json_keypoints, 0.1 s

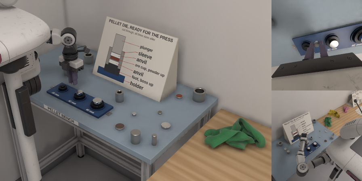R 575 113 68, 1 1 -100, 0 -100 -1, 18. Base. Camera -449 -1058 992, 66 52 -54, 62 -79 0
{"arm": {"points": [574.5, 111.5, 188.2, 575.1, 131.6, 68.4, 575.2, 93.5, 68.0]}, "base": [0.0, 0.0, 0.000]}

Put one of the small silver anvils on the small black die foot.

{"arm": {"points": [555.9, 149.6, 184.2, 556.2, 166.2, 64.4, 556.3, 136.0, 64.0]}}
